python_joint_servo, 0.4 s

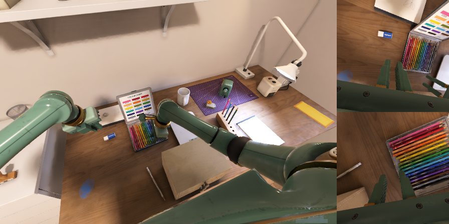R joints 29 17 -38 88 75 -100 -16, 449 -85 92, 5 36 -93, 99 -12 0, 26. L joints 60 32 -65 95 85 -96 87, 520 127 209, 25 -18 -95, 3 -98 20, 12. Torso joints 405. Base. Head -22 50. Camera 116 -29 688, 59 -24 -77, -38 -93 0
right.servo_j([0.514, 0.302, -0.666, 1.534, 1.308, -1.746, -0.284])
right.gripper.move(0.026)
left.servo_j([1.040, 0.563, -1.134, 1.663, 1.481, -1.669, 1.523])
left.gripper.move(0.012)
torso.move(0.405)
base.move(0.000, 0.000, 0.000)
head.move(-0.387, 0.873)

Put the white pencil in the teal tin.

right.servo_j([0.591, 0.274, -0.770, 1.471, 1.501, -1.944, -0.684])
left.servo_j([1.039, 0.562, -1.134, 1.662, 1.481, -1.668, 1.522])
